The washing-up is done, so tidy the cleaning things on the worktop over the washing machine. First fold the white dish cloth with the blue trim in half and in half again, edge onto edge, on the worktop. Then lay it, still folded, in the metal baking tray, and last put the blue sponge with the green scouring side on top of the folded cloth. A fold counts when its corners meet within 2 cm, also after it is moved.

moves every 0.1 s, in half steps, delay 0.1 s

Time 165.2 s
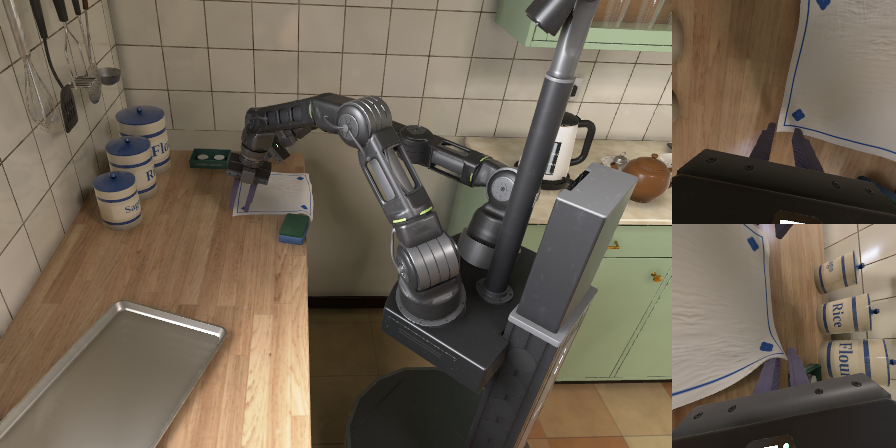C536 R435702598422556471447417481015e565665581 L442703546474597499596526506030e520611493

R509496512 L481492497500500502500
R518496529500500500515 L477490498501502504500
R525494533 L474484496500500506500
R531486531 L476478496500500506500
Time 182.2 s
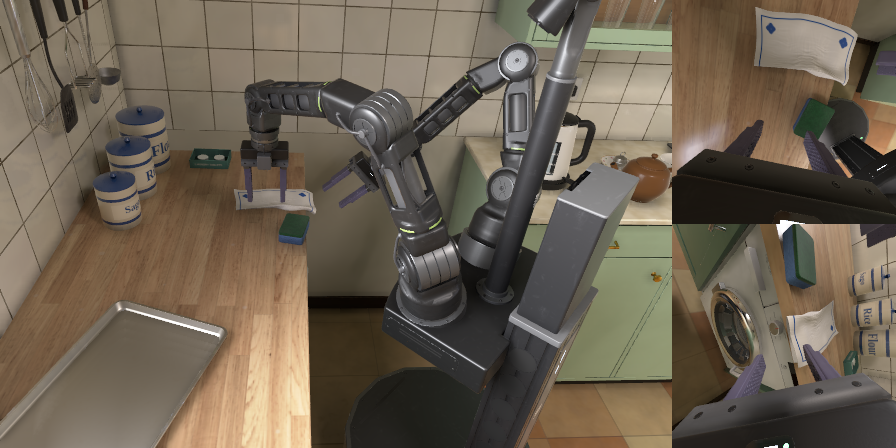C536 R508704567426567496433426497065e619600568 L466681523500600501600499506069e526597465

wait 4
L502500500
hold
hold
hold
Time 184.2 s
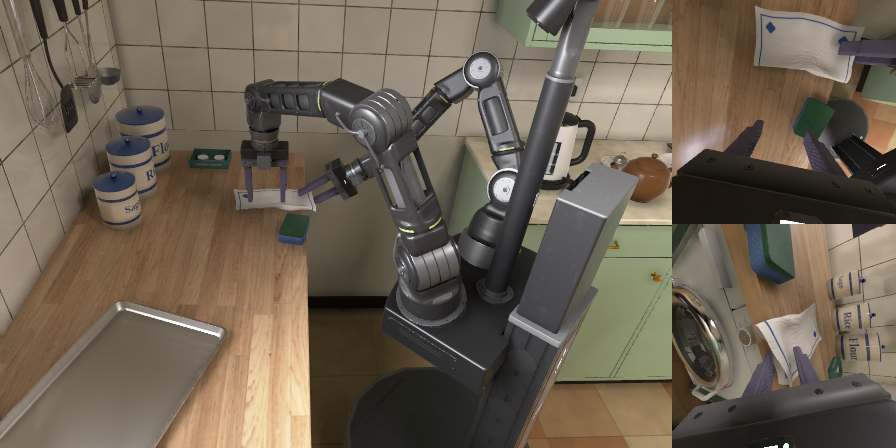C536 R487707568415553495447415497029e601609575 L466681523501600500600499506069e526597465

R510482499
R508486500500500500483
R508496500
R510506499
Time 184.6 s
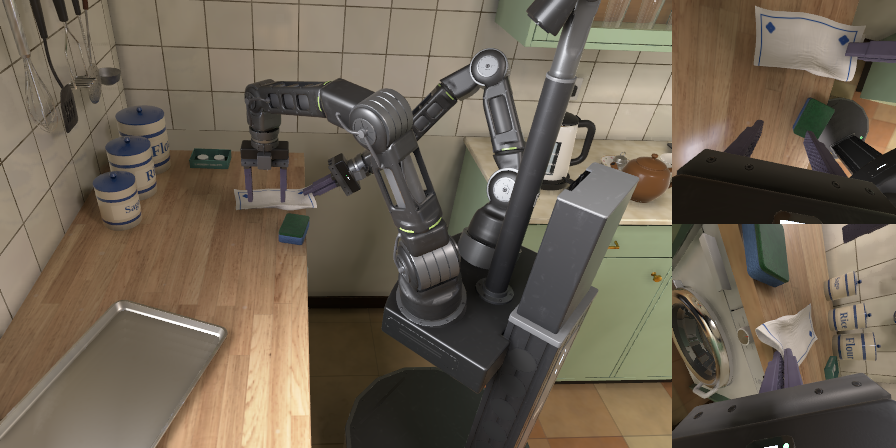C536 R488704568416553495447415497003e605607574 L466681523501600500600499506069e526597465

R510512499
R508512500
R506506499
hold
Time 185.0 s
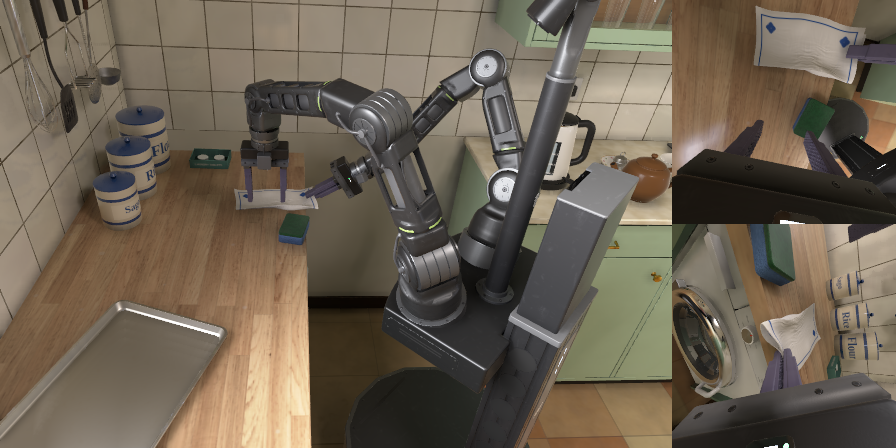C536 R490706568415553495447415497003e604607575 L466681523501600500600499506069e526597465

hold
hold
R496478499501500496500
R487456499502500491500
R481438497501498489500
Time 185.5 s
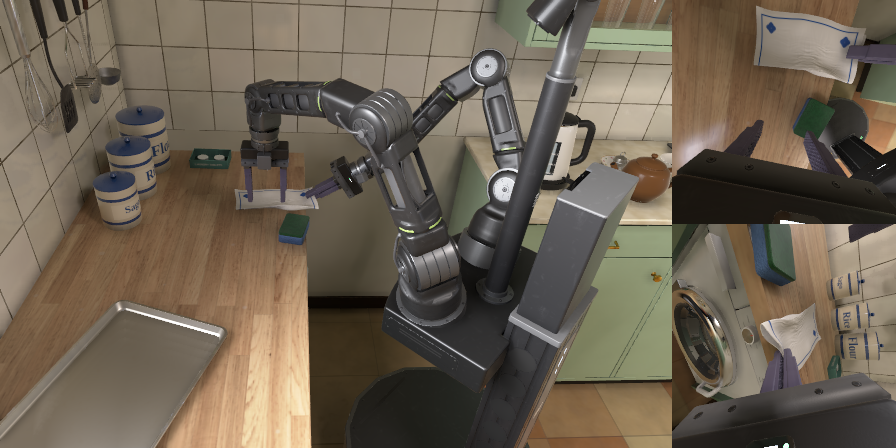C536 R489705568416554495446416497003e605606574 L466681523501600500600499506069e526597465

R474432496502496485500
R464432497503496481500
R454436497503496479500
R443446496502496477500
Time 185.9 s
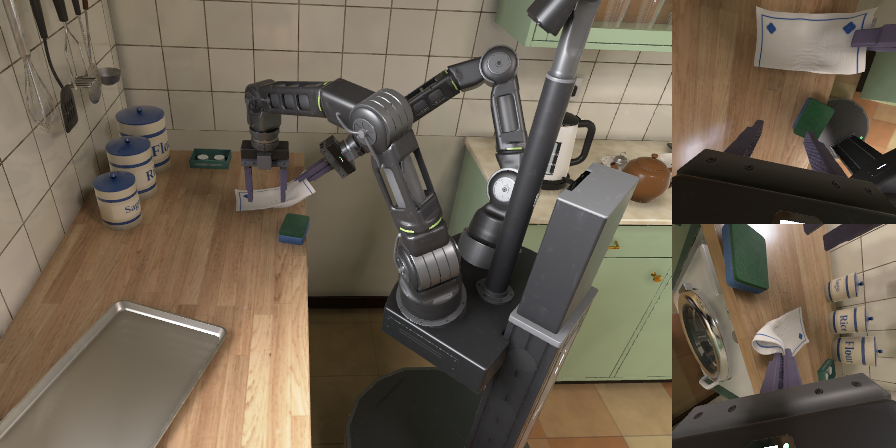C536 R483691568423563494437423494003e608604571 L466681523501600500600499506069e526597465

R436456493502496477500
R430480491504496474500
R424502493506494474500
R427528496506496474500
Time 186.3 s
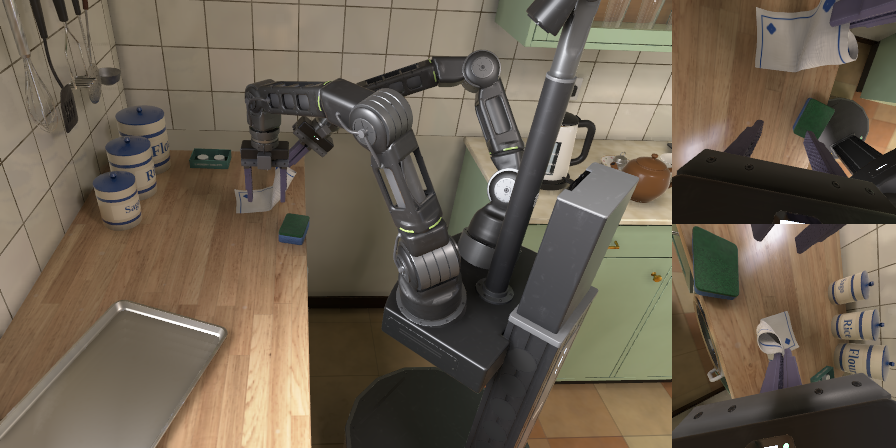C536 R469682567436577493424436491003e594609572 L466681523500600500600500506069e526597465

R433544496504496476500
R448548497504498483500
R461548500503498487500
R471546499503498489500
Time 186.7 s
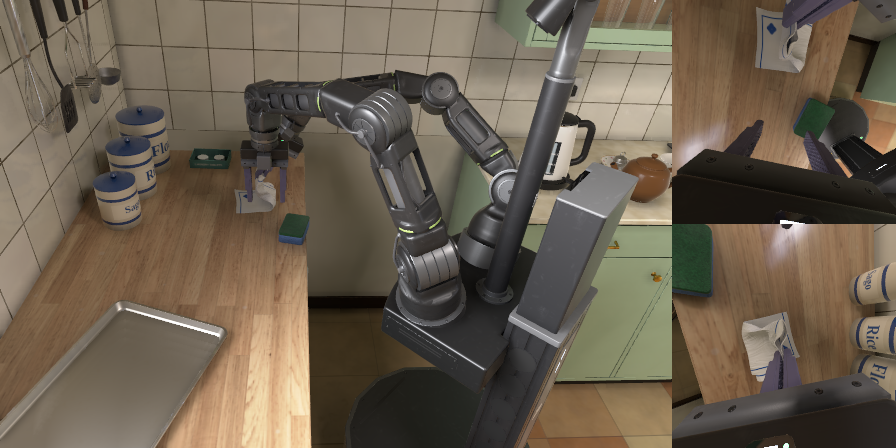C536 R454691566452588493413452486003e571624568 L465681523501600500600499506069e526597465

R477548500502498491500
R481544499502500493500
R485536500502500493500
R494520500
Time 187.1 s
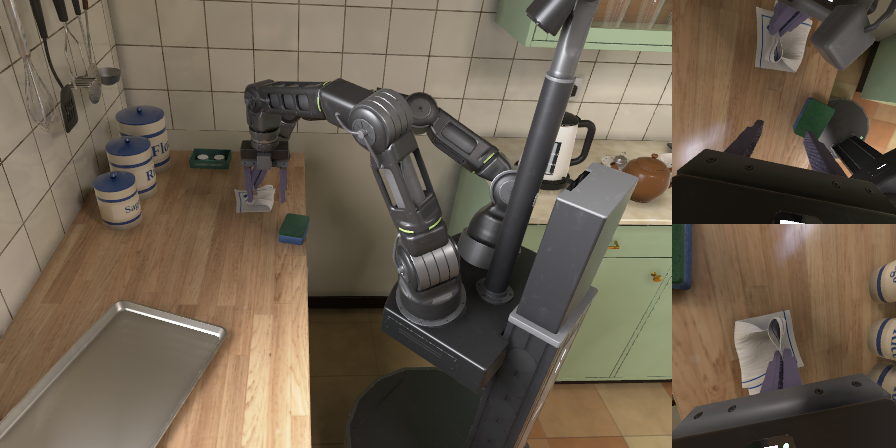C536 R448703566460591494410460485003e558638562 L466681523501600500600499506069e526597465

hold
R504498501500500500500
hold
R502498500
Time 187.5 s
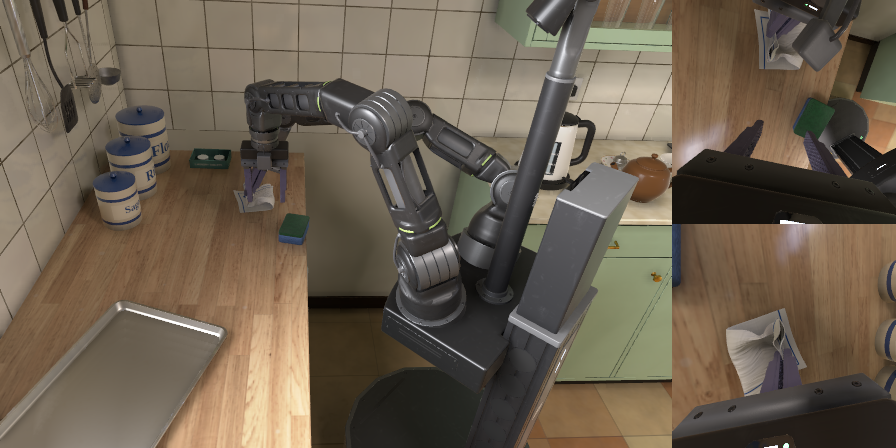C536 R447704566461592494409461484003e558639561 L466681523501600500600499506069e526597465

hold
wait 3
R504498501
hold
hold
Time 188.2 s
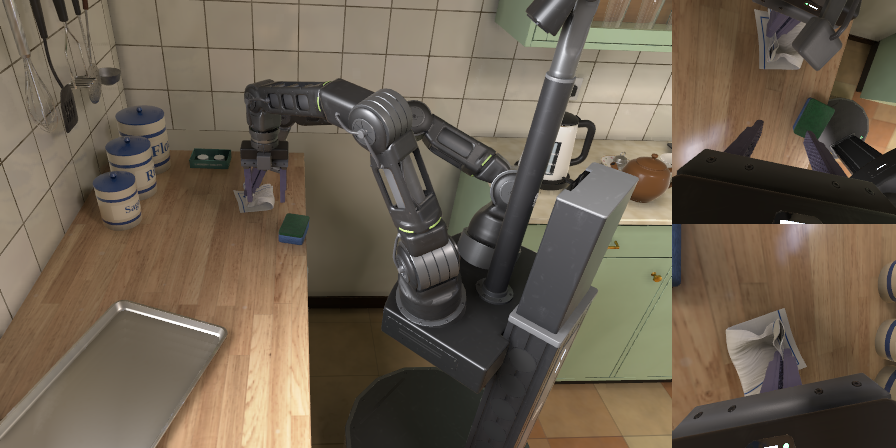C536 R447704566461592494409461484003e558639561 L466681523501600500600499506069e526597465

R502498501
hold
hold
hold
R512478499499498504500
